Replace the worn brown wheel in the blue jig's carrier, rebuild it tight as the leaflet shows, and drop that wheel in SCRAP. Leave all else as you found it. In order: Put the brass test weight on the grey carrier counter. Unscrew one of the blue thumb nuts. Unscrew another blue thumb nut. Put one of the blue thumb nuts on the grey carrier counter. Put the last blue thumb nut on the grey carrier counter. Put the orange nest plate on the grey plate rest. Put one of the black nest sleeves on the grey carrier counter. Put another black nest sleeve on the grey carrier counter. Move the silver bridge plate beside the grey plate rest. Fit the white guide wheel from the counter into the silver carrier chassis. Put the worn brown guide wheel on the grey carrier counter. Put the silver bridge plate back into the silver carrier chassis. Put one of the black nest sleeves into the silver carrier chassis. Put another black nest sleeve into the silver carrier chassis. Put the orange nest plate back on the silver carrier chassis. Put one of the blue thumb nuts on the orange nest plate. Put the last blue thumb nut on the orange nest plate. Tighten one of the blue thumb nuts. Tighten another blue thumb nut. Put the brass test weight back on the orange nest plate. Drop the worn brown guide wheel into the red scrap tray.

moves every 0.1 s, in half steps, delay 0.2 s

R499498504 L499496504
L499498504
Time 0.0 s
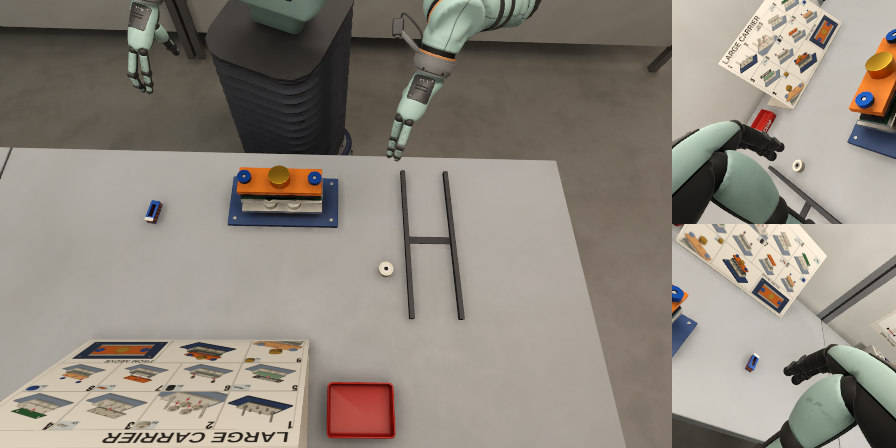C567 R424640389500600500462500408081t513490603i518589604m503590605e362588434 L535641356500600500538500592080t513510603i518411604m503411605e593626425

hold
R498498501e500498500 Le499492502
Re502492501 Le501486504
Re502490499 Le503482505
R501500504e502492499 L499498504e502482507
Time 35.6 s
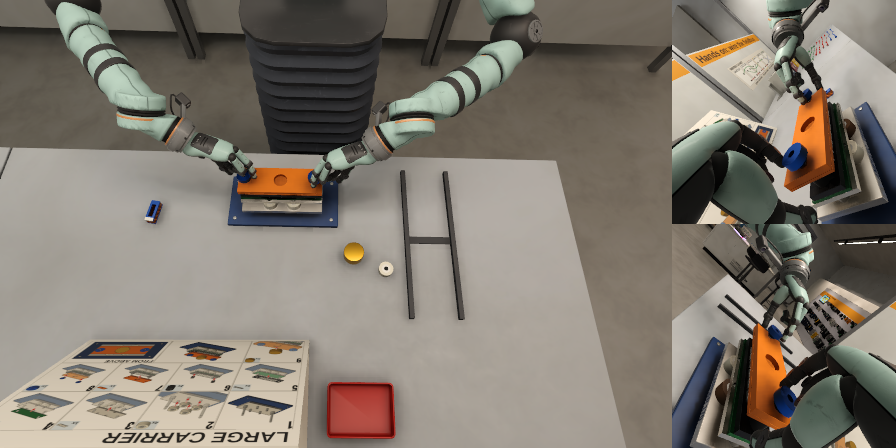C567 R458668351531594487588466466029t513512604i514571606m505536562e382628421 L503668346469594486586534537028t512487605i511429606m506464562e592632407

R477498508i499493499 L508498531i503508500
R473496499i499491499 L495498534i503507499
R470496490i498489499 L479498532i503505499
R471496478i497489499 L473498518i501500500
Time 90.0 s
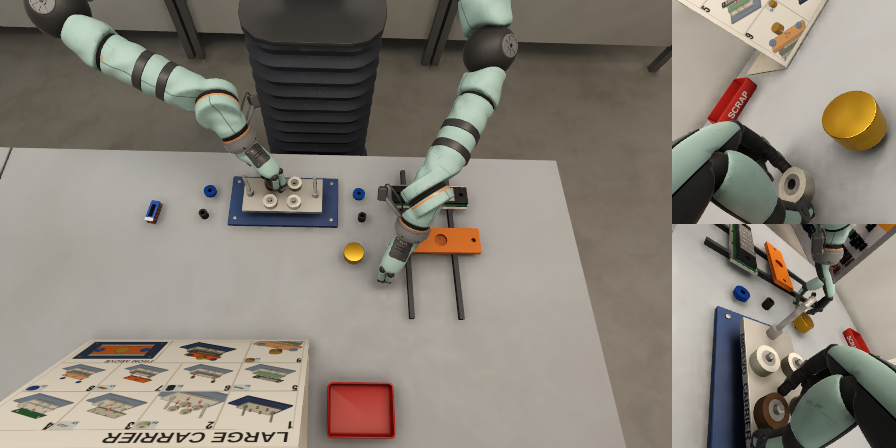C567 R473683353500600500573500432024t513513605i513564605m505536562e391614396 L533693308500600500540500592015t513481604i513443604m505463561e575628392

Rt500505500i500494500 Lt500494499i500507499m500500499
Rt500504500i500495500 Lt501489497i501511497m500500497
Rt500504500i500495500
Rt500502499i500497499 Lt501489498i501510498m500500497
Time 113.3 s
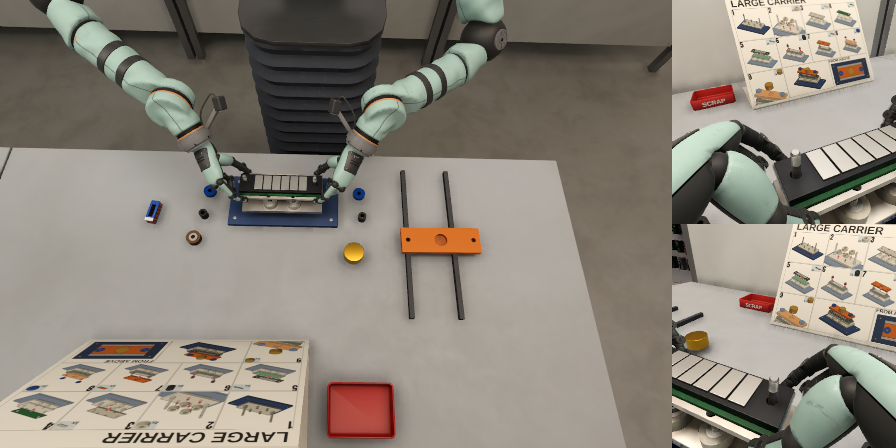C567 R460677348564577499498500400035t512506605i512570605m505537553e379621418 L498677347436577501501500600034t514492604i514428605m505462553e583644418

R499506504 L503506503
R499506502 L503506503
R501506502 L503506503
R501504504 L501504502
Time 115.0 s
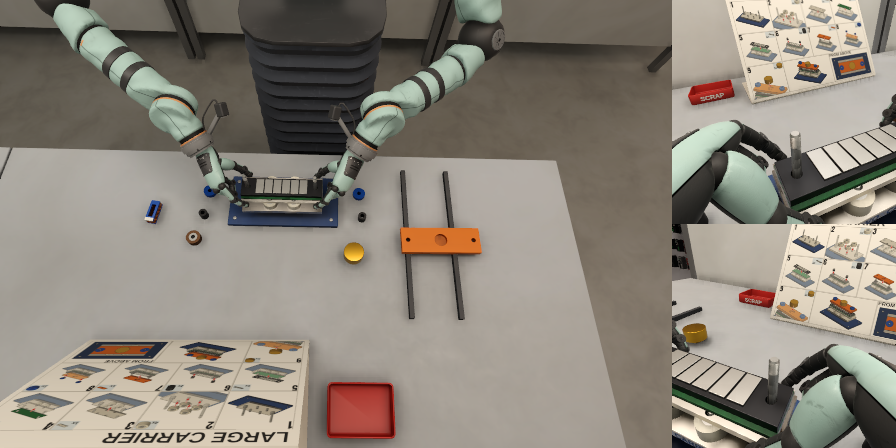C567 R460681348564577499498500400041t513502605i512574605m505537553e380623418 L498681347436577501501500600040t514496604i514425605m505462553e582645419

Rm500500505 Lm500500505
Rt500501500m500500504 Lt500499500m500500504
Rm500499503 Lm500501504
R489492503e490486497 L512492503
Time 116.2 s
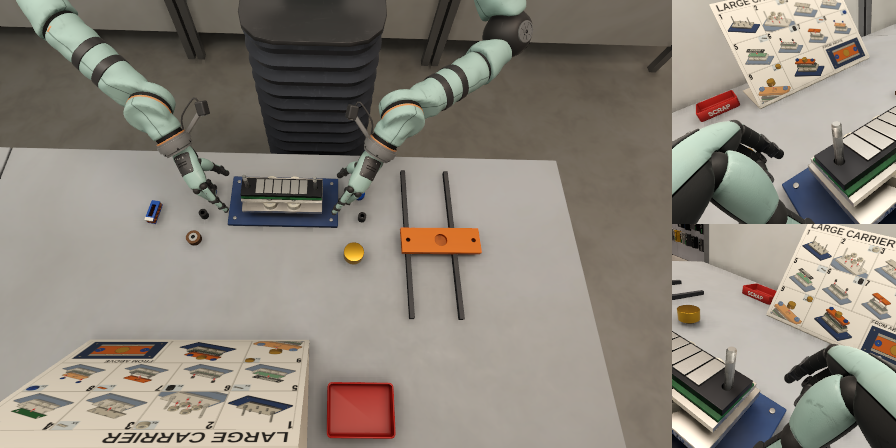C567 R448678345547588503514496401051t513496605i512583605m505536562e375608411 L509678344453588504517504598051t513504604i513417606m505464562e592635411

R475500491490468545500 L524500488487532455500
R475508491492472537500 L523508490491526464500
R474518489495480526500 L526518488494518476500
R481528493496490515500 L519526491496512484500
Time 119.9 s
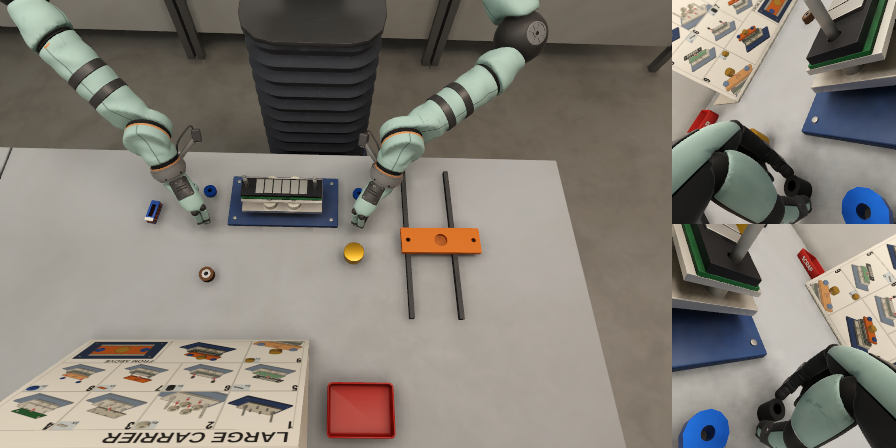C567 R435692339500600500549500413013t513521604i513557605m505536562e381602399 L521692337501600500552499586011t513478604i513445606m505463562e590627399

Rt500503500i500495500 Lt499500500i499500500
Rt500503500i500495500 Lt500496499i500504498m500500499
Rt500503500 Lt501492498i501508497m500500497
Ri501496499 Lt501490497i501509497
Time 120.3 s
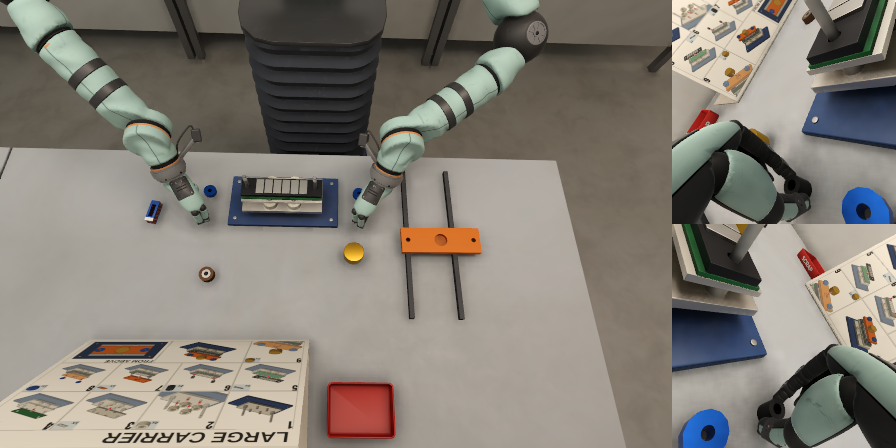C567 R435692339500600500549500413008t513524604i513552606m505536562e381602399 L521692337501600500552499586007t513476605i513449606m505463563e590627399

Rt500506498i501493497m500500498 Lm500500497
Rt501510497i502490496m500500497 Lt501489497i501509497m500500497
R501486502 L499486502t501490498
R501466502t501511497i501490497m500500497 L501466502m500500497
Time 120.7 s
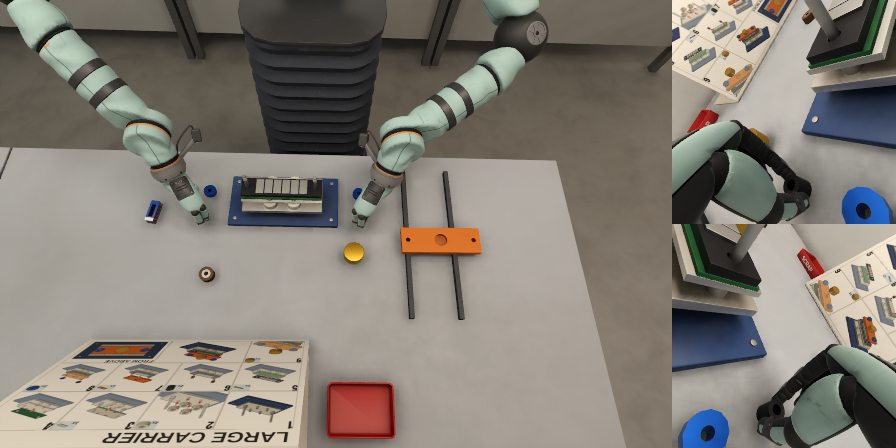C567 R435692339500600500549500413007t513524605i513550605m505536562e381602399 L522692337501600500552499586005t513475604i513450605m506463560e590627399

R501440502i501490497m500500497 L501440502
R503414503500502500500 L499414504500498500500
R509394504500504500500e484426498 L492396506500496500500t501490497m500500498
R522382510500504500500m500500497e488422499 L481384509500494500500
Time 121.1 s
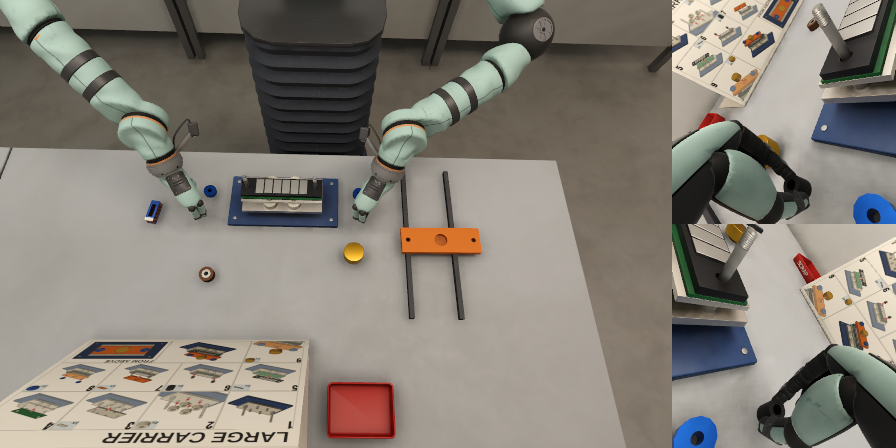C567 R435685339500600500549500413006t513525604i513549605m505537558e379597399 L521685337501600500552500586005t513475604i513450605m506463556e593624399

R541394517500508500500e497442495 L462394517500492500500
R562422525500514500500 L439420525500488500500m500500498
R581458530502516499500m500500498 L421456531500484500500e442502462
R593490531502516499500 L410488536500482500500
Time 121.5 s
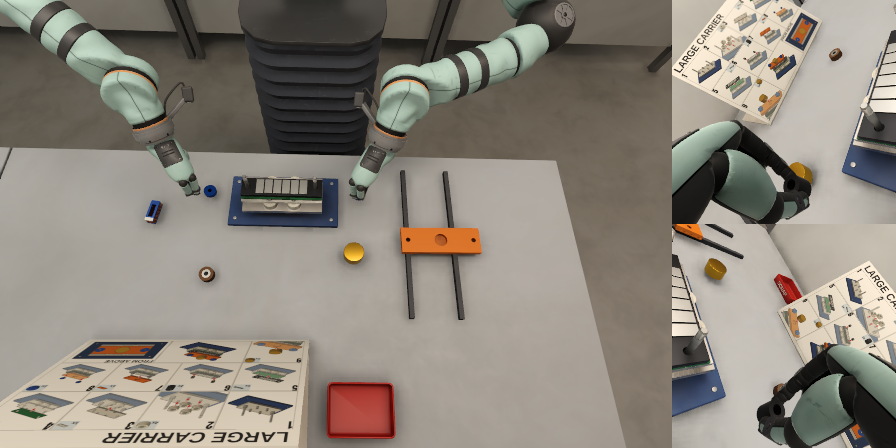C567 R440662340499600499545499411006t513525604i513549605m505537556e376583399 L517662339500600499548500588005t513474604i513450605m506463555e594616394

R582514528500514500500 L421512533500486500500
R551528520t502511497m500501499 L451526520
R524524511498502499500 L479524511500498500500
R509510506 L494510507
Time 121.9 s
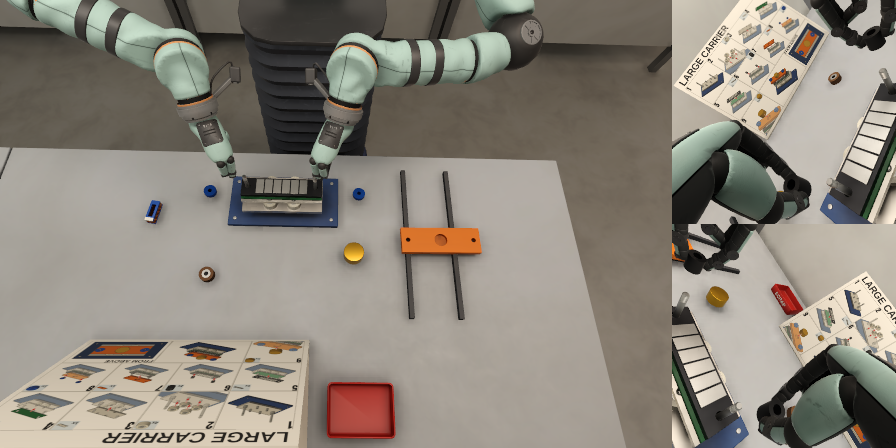C567 R458659347500600500534500406006t513525604i513549605m505537554e384588391 L499658346500600500537500593005t513474604i513450605m506463553e580619387

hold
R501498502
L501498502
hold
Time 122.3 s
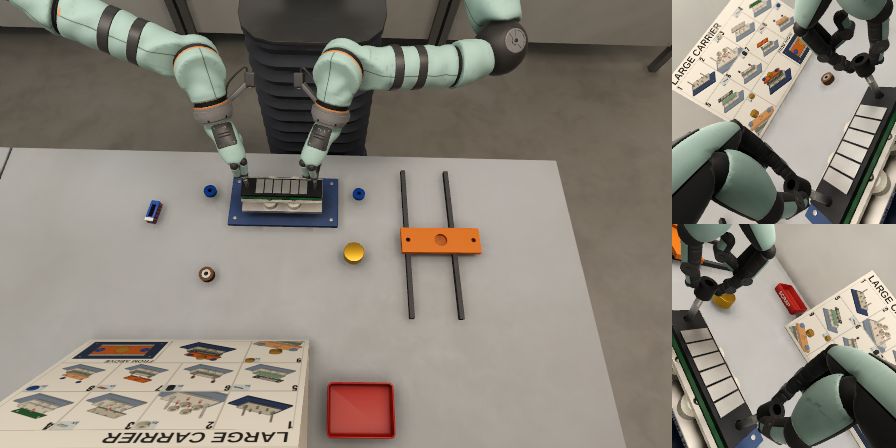C567 R461662348500600499533499406006t513525604i513549605m506538553e386592390 L496662347500600500536500593005t513474604i513450605m506463553e577622388

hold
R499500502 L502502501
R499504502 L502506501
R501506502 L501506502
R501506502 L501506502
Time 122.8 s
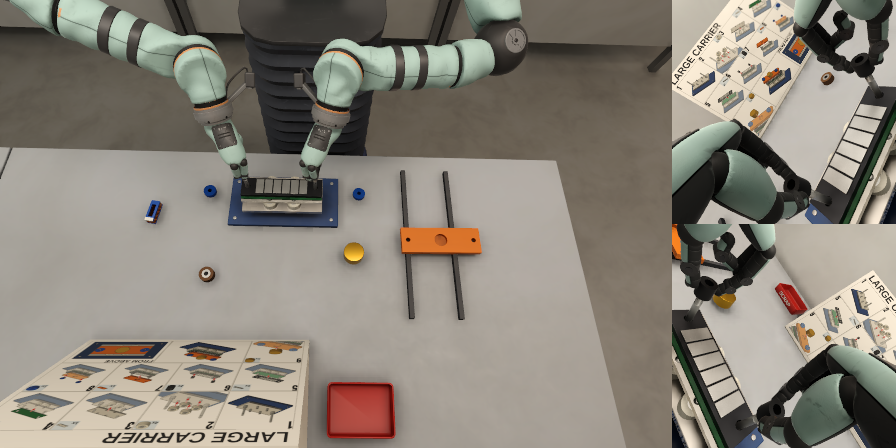C567 R461663348500600499533499406006t513525604i513549605m506538553e386592390 L496662347500600500536500593005t513474604i513450605m506463553e577622388

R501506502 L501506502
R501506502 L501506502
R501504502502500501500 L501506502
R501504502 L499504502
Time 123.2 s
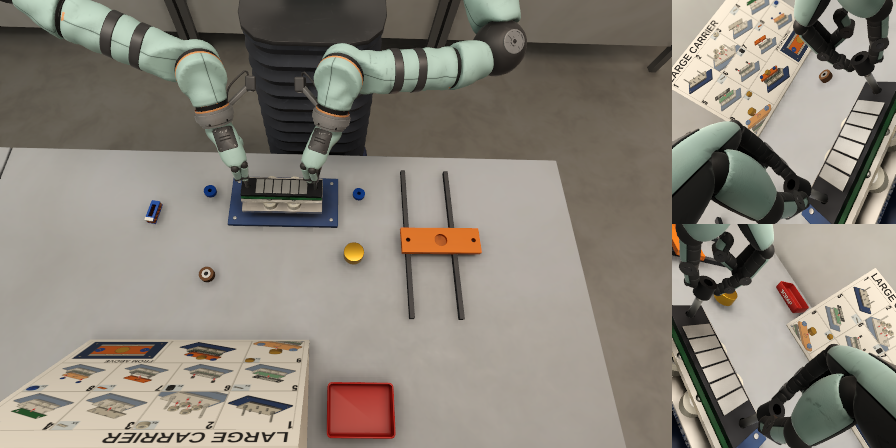C567 R461665348500600499533499406006t513525604i513549605m506538553e387593391 L496664347500600500536500593005t513474604i513450605m506463553e577623389

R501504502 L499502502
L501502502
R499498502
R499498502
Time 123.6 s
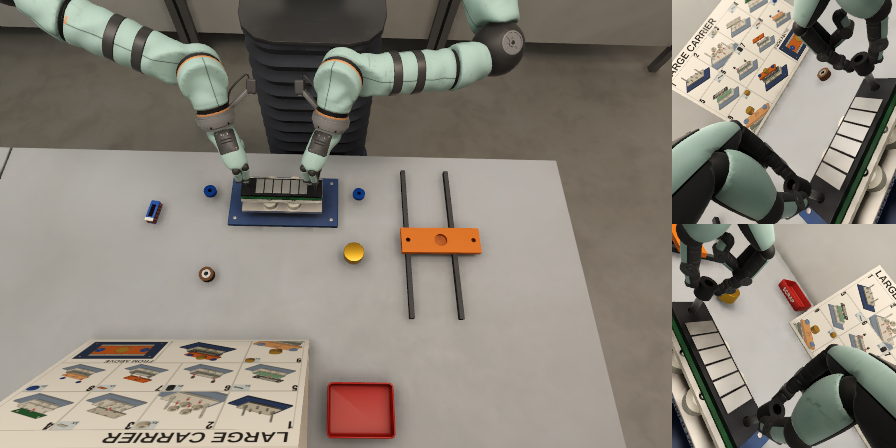C567 R461666348500600500533500406006t513525604i513549605m506538553e387594390 L496666347500600500536500593005t513474604i513450605m506463553e577624389

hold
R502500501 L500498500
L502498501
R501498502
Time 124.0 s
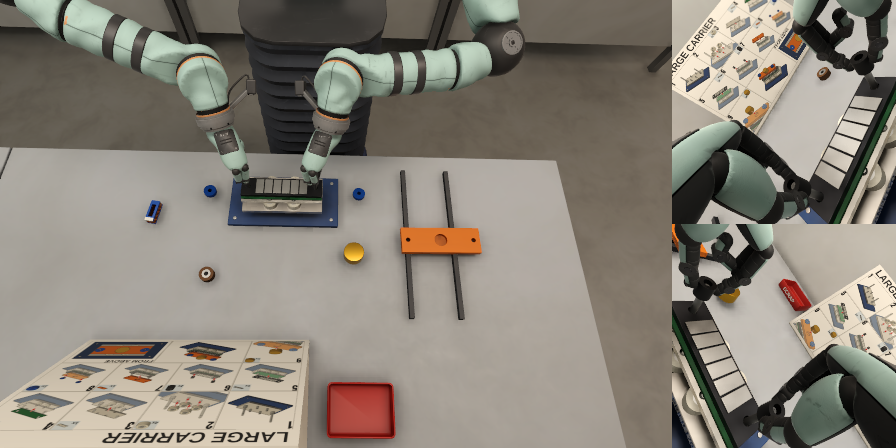C567 R461666348500600500533500406006t513525604i513549605m506538553e387594390 L496666347500600500536500593005t513474604i513450605m506463553e577624389

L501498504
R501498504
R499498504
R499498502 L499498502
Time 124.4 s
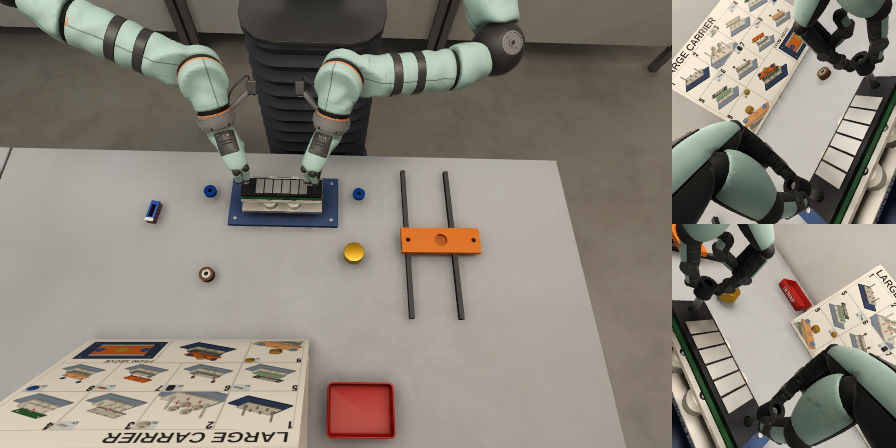C567 R461667347500600500533500406006t513525604i513549605m506538553e387595390 L496667347500600500536500593005t513474604i513450605m506463553e577624389

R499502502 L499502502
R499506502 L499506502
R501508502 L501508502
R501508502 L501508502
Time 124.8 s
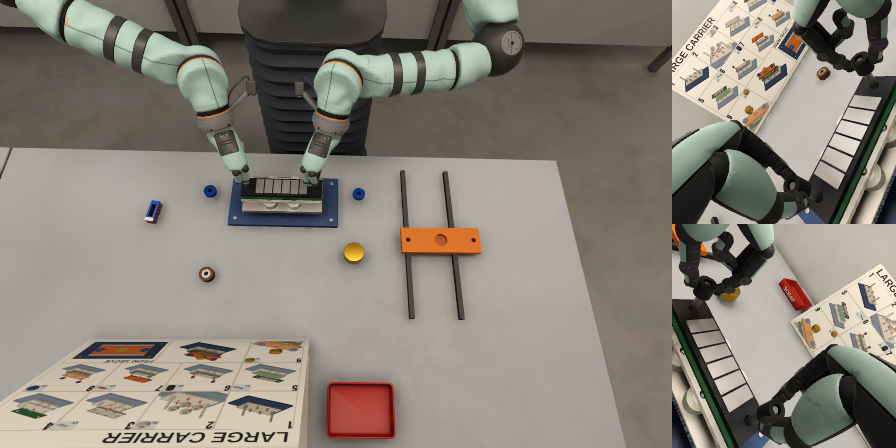C567 R461667347500600500533500406006t513525604i513549605m506538553e387595391 L496667347500600500536500593005t513474604i513450605m506463553e576624389

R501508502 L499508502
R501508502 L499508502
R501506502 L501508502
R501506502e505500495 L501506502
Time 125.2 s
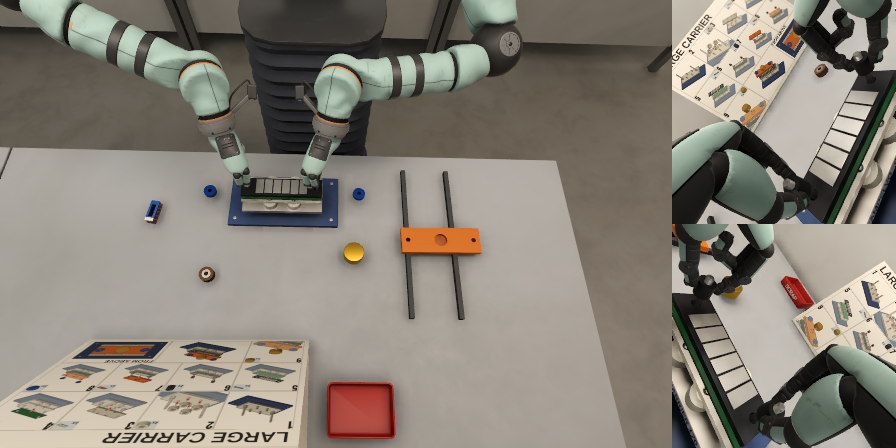C567 R461670347500600500533500406006t513525604i513549605m506538553e388597391 L496670347500600500536500593005t512474604i513450605m506463553e576625390

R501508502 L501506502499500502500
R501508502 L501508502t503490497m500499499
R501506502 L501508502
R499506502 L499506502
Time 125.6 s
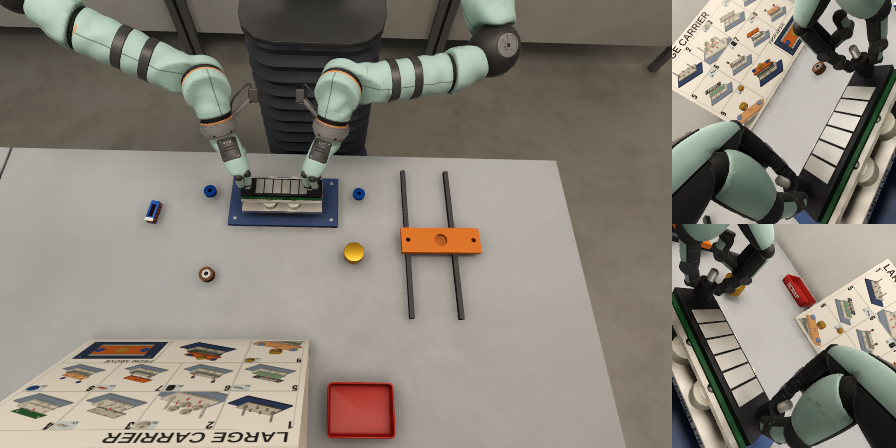C567 R461672347500600500533500406006t513525604i513549605m506538553e388598390 L496672347500600500536500593005t512474604i513450605m506463553e576626391

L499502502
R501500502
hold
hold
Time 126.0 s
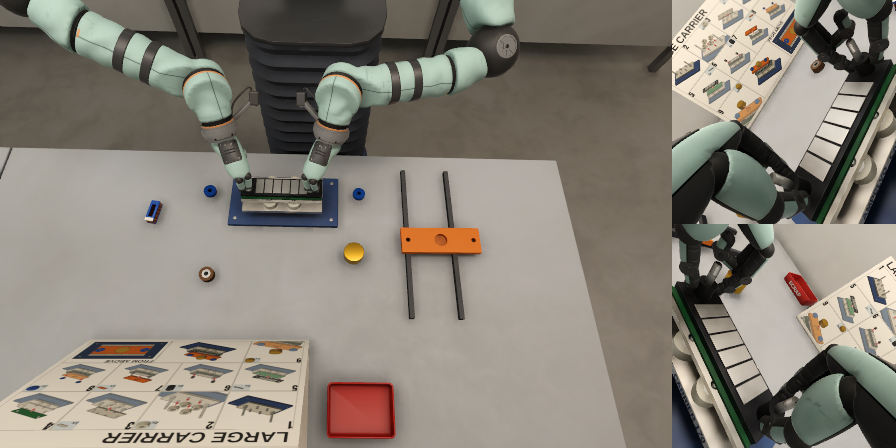C567 R461674347500600500533500406006t513525604i513549605m506538553e389599391 L496674347500600500536500593005t514474604i513450605m506462552e576627391

Rt501508498i501492497 Lt501493498i501507498
Rt500503499i500497499 Lt500498499i500502499
Rt500499500i500501500 Lt500501500i500499500
Rt500499500i500501500 Lt500501500i500499500
Rt500498500i500502500 Lt500502500i500498500
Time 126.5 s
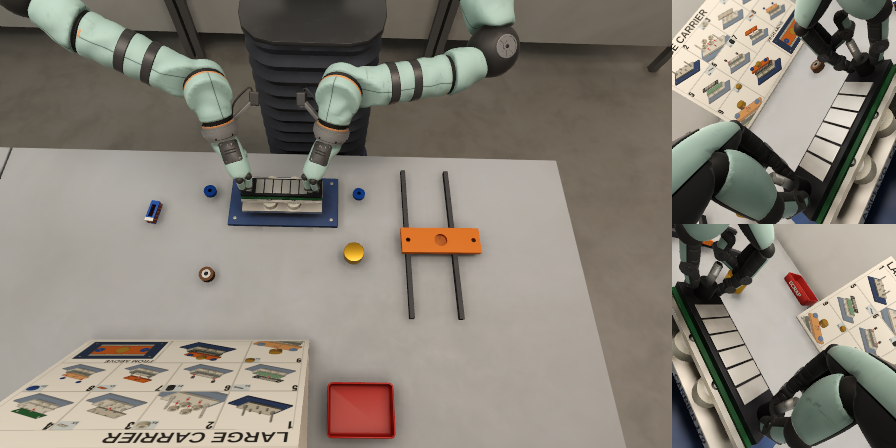C567 R461674347500600500533500406006t513525604i513550605m506538553e389599391 L496674347500600500536500593006t513475604i513450605m506462552e576627391

Rt500498500i499502500 Lt501502500i500498500
Rt500494500i499507500m500500501 Lt501506500i500493500m500500501
Rt500489500i500513500m500500503 Lt500511500i500488500m500503503
Rt500489500i500513500m500500504 Lt499515500i500484500m500502506
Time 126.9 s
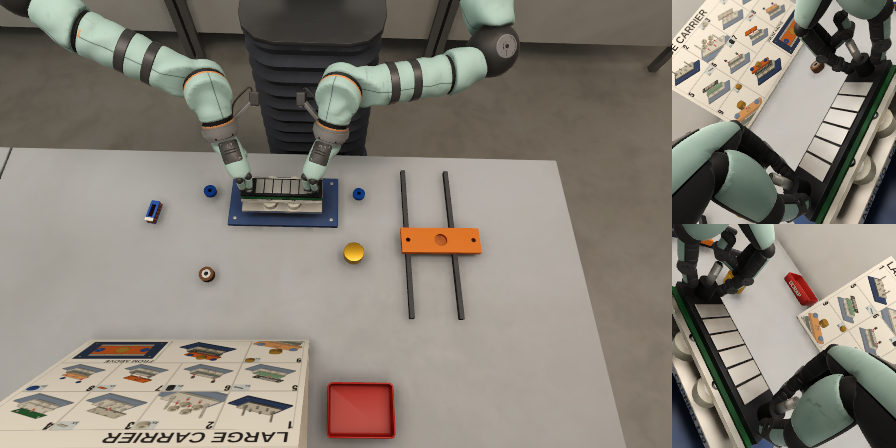C567 R461674347500600500533500406010t513523604i513552606m506538553e389599391 L496674347500600500536500593009t513477604i513447605m506462552e576627391

Rt500494500m500499508 Lt499518500i500482500m500501507
Rm500499508 Lt500517500i500482500m499499507
R502498501m500500507 Lt500511500m499499507
Rm500501507 Lt500506500m499499506
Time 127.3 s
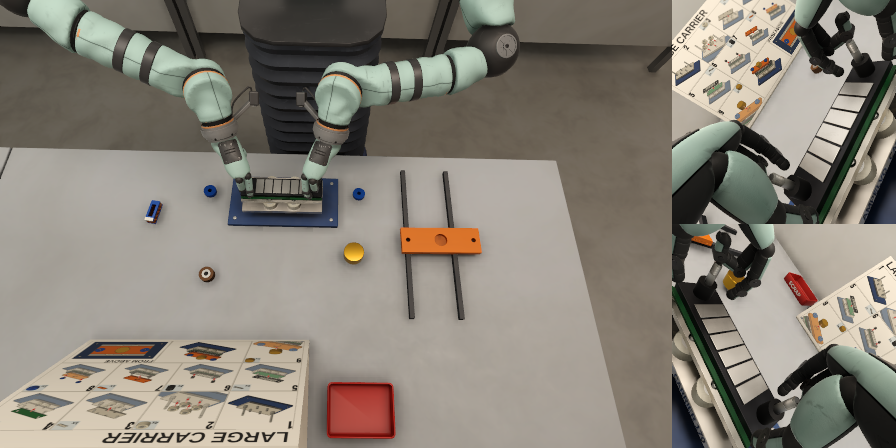C567 R461674347500600500533500406026t513512604i513565606m505537556e389599391 L496673347500600500536500593031t513491604i513431605m506464556e576627391

Rm499501506 Lm500499505
Lm500499504
Rm500500501 Lm500500501
R501492504m500500498 L501492504m500500499
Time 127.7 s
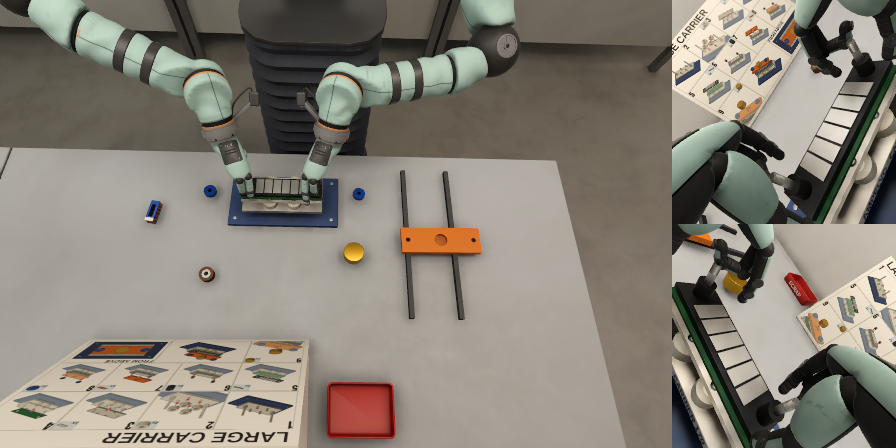C567 R461674347500600500533500406027t513512604i513566606m505537565e389599390 L496674347499600500536500593049t513503605i513419605m505463563e576627391

R501472504m500500497 L501472502
R499452502 L502450501m501500498e504478485
R497440503m500500498 L506442502e505472481
R491436504500498500500m500499499 L515442498501498498500
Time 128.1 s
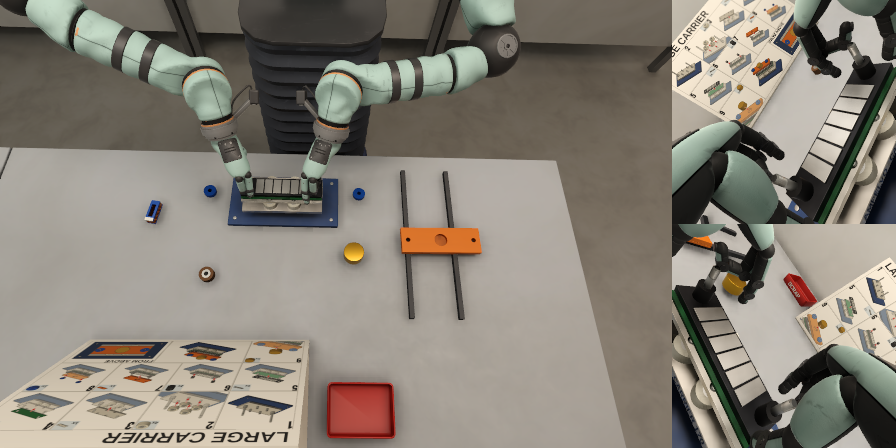C567 R461671347500600500533500406027t513512604i513566606m505537564e388597390 L496671347499600500536500593049t513503605i513419605m505463563e576626391

R463448509500486500500 L543452485
R436468516500476500500 L575466474500496500500
R422494521500470500500 L601478469500488500500
R420522522500468500500 L617486463500480500500
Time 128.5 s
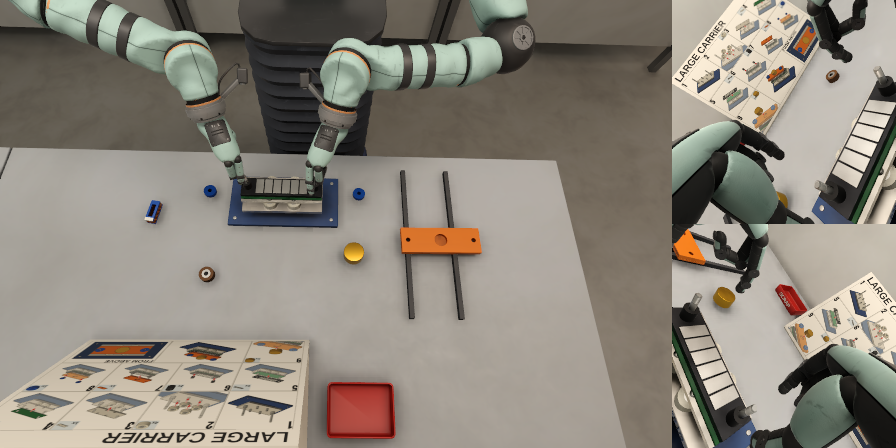C567 R457659348500600500537500407027t513512604i513566606m505537563e383588393 L501660345500600500535500594049t513503605i513419605m506463562e581620388

R434558516500474500500 L623492458500480500500
R454590511502480501500 L623500458500482500500
R473600507502486501500e509550496 L621510458500482500500
R489590503500492500500e514556493 L619522457500482500500
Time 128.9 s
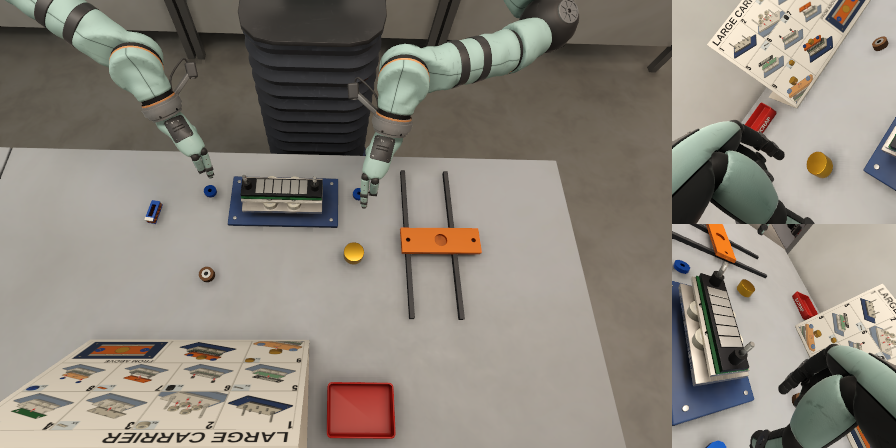C567 R441665352500600499557499418027t513512604i513566606m505536563e373584404 L525657337500600500524500597049t513503605i513419605m506463562e597614395

R497568503e514550495 L612544461500482500500
R499546504 L597566470501484498500
R501520504 L570584479499488498500
L545594487498490499500
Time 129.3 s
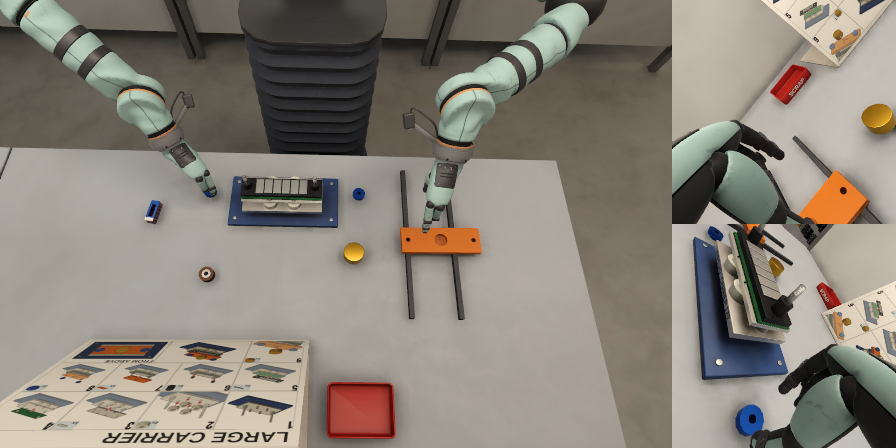C567 R437685353500600500563500422027t513512604i513566606m505536563e375595403 L551663327499600501510500599049t513503605i513419605m506463562e607610402

R499498502 L522580495498492499500e480534505
R499498502500498500500 L504556501
L497528503
hold
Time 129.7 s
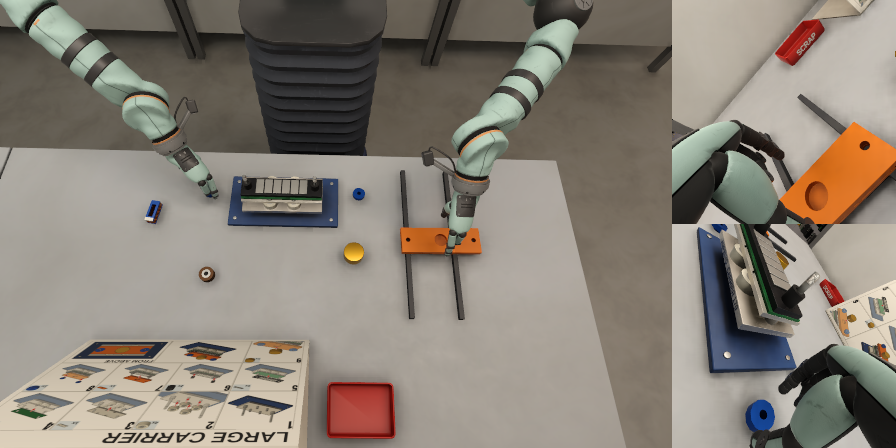C567 R437688353500600500563500422027t513512604i513566606m505536563e375597404 L563682323500600500502500600049t513503605i513419605m506463562e605617405

hold
hold
L499506502500498500500t500498500i500502500
L500514500t500496501i500504501
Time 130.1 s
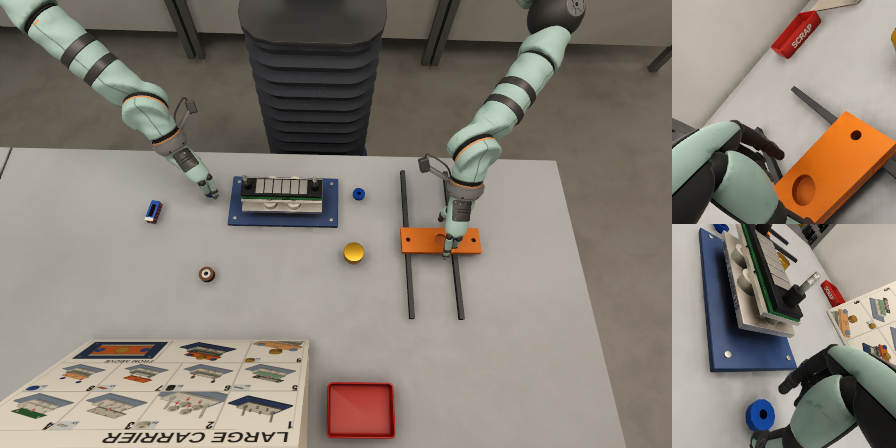C567 R437688353500600500563500423027t513512604i513566606m505536563e376597403 L563686323500600500502500600049t513503605i513419605m506463562e604619405

L500516500t500498500i500502500
L499514502500498500500t500497500i500503500
L499508502t500494500i500506500m500500498
Lt500501500i500499500m499500500
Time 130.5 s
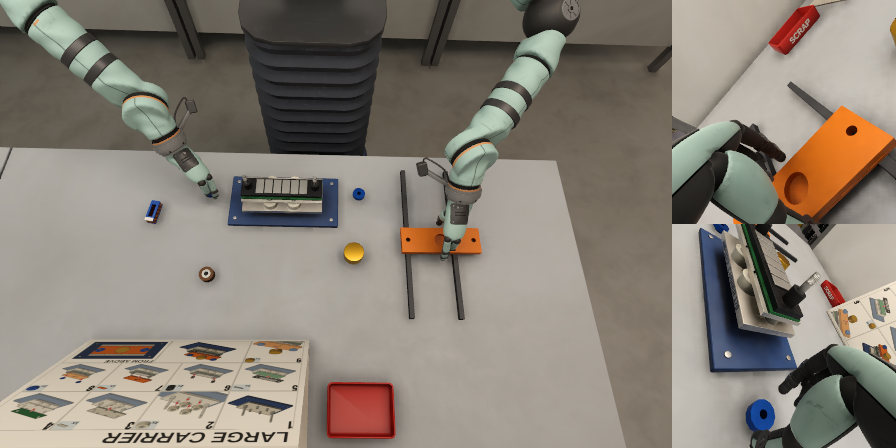C567 R437688353500600500563500423027t513512604i513566606m505536563e376597403 L563689323500600500501500600045t513500605i513422606m506463562e602621405

hold
hold
Lt500499500i500502500
Lt500497500
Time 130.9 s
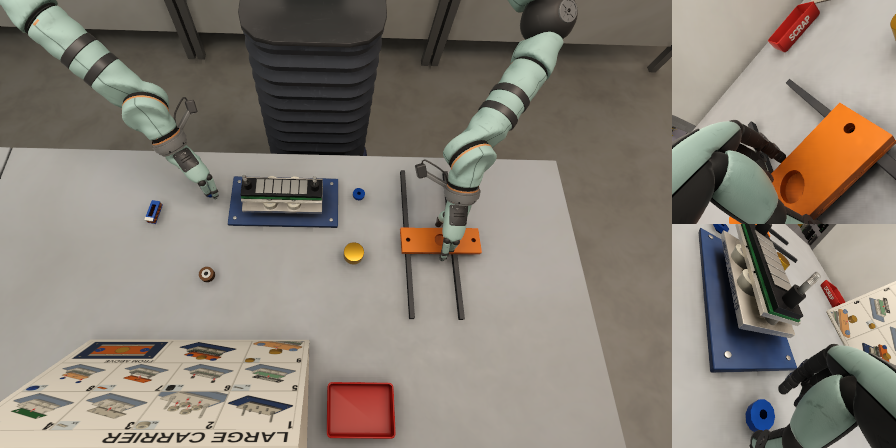C567 R437688353500600500563500423027t513512604i513566606m505536563e376597403 L563690323500600500500500600045t513500605i513422606m505463562e602621405

Li500504500
Lt500497500i500503500
Li500503500
Lt500498500i500503500
Lt500498500i500503500
Lt500498500i500503500
Li500503500
Lt500498500
Lt500490500i500511499m501500498
Lt501482499i501518498m501500497
L499494502t501480498i502519497
L499486502t501478497i502521497m500500497
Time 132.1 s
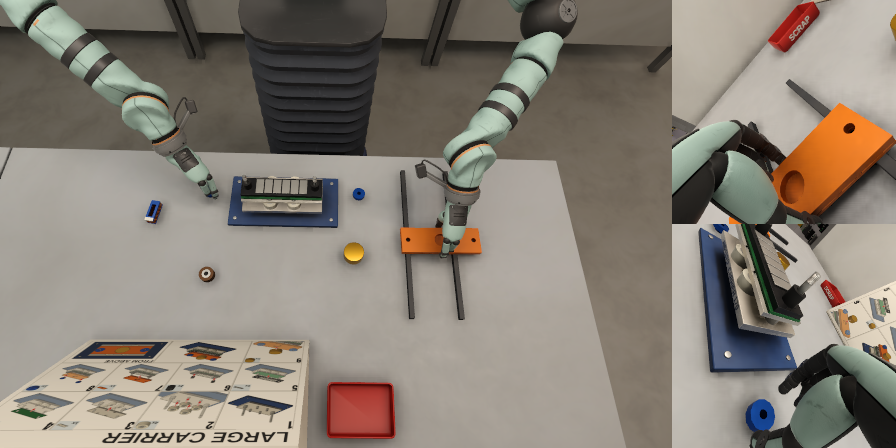C567 R437688353500600500563500423027t513512604i513566606m505536563e376597403 L563690323500600500500500600035t513495605i513429606m505463562e602622405

L501474502m500500497
L501456502
L498434501m500500497
L482412506
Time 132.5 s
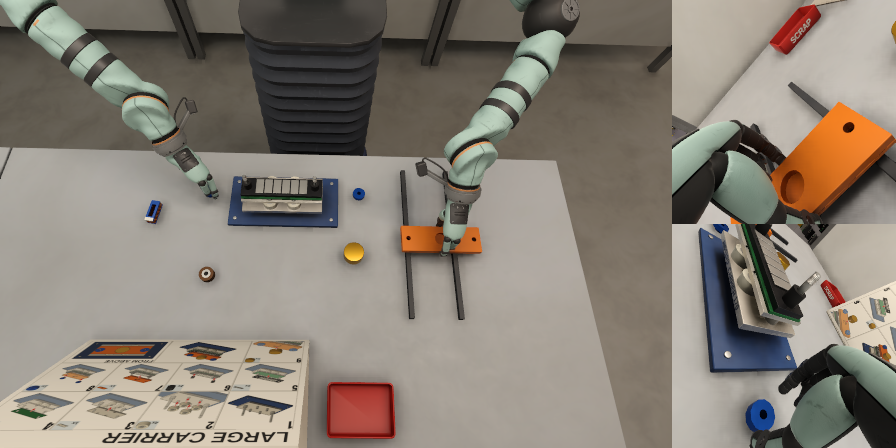C567 R437688353500600500563500423027t513512604i513566606m505536563e376597403 L563688323500600500500500600034t513493605i513430605m506463558e603620405

L462398513
L434406522m500500498e498470475
L408424527
L392446532
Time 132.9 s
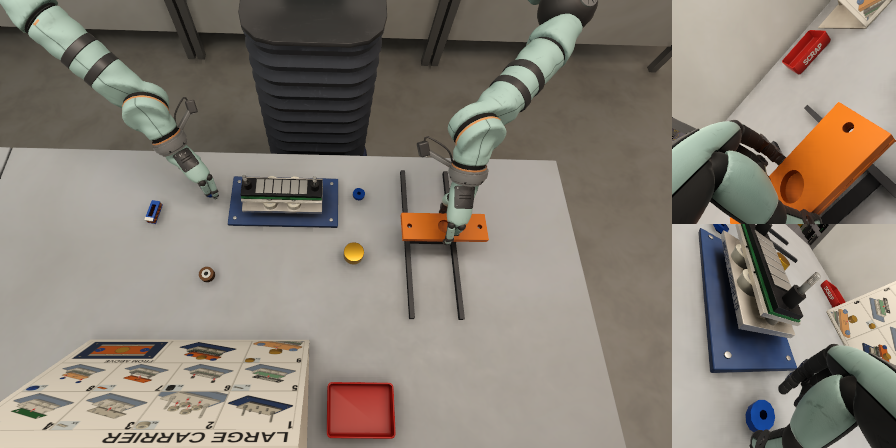C567 R437688353500600500563500423027t513512604i513566606m505536563e376597403 L559670324500600500500500600033t513493605i513430606m506463555e607614404

L384462533500502500500m500499498
L381476535
L381488537
L381492537
